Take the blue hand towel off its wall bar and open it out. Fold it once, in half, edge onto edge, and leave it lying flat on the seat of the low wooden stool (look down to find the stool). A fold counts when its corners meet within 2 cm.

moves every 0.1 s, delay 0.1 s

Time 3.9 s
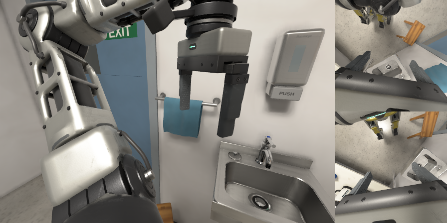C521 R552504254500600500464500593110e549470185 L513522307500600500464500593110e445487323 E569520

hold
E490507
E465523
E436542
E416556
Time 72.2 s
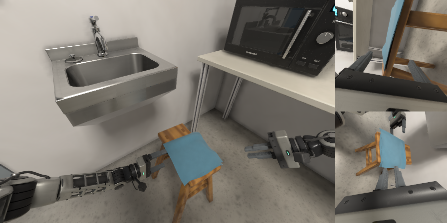C541 R572609323427563528457427553018e623552240 L496643337587510549491599495100e408587279 E510540

hold
hold
L500500500 E509502
E533507
E565514
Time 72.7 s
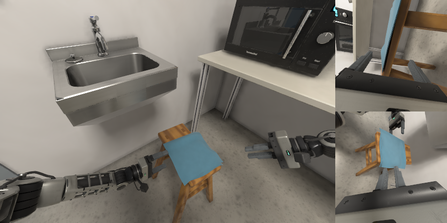C541 R573609323428563528457427553018e623552239 L497644337587510548491599495100e409587279 E510540

E595520
E612523
E610523
E588518
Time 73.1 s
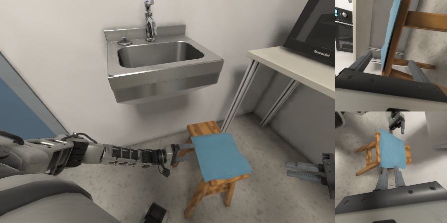C545 R599608293441563551478427564018e618551197 L533643332598510516490599498100e431586307 E530544

E554511
hold
hold
hold
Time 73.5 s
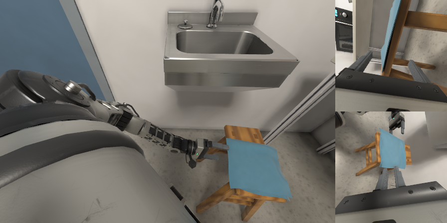C548 R613607261459563566498427568018e602550164 L561642318598510486490599502100e456585325 E547548

hold
hold
hold
L507501499499500498490
L515502498499500495500
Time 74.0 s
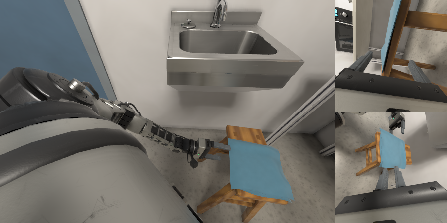C548 R613607259460563567499427568018e602550163 L562642317598510485490600501100e457585325 E548548

L522502496499501493500
L525502495499501494500
L526501495499501496500
L524501495
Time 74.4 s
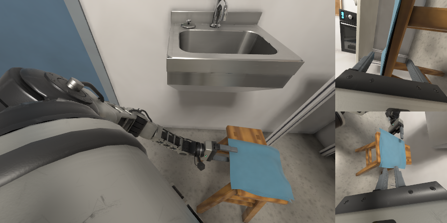C548 R613607259460563567499427568018e602550163 L572642316599501483499600500090e468588321 E548548

L522501496
L521500497
L517500497
L513500498
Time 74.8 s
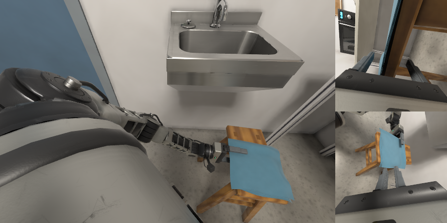C548 R613607259460563567499427568018e602550163 L582643314599500483500600500090e478590316 E548548

L507500499
hold
hold
L500501500500499500460
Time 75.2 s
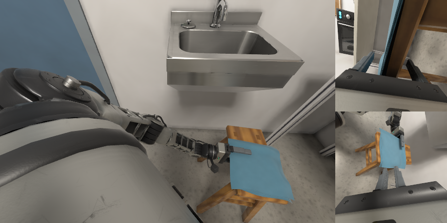C548 R613607259460563567499427568018e602550163 L584642313599500483500600500090e482590315 E548548

L500501500500499500460
L500500500500500500460
L500500500500500500460
L499502500500500500464
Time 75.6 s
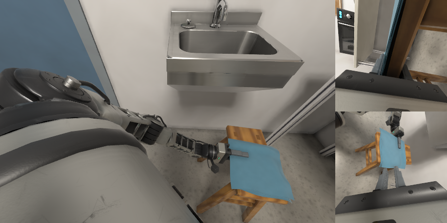C548 R613607260460563567499427568018e602550163 L585642313599500484500600500032e482590315 E548548

hold
L499502500500500500500
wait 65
L499499500500500498500
L499494500499500497500
L499488500499500495500
R500499500 L499481501499500493500
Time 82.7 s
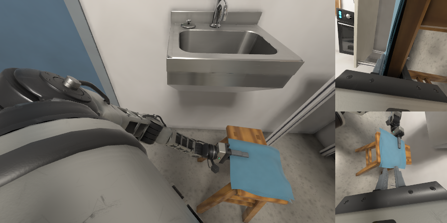C549 R613607259460563567499427568018e602550163 L584642313599500484500600500032e481590315 E548548

L501472501499500493500
L503464501
L502462501498500492500
L496466502498498492500
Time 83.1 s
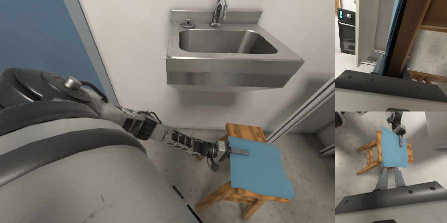C549 R613607259460563567499427568018e601549163 L583637314599501485499600501032e475588319 E548548

L487471506498494493500
L479476513498491494500
L474483516498489494500
L472487518498488495500
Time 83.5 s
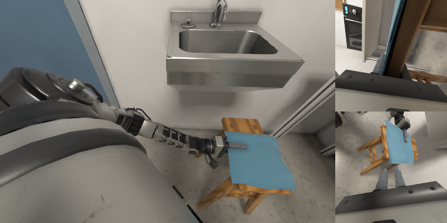C549 R613607259460563567499427568018e602549163 L577630318600499494502600501032e463589320 E548548

L468488519499487495500
L464489520499486496500
L461490520500485496500
L459490520500484497500
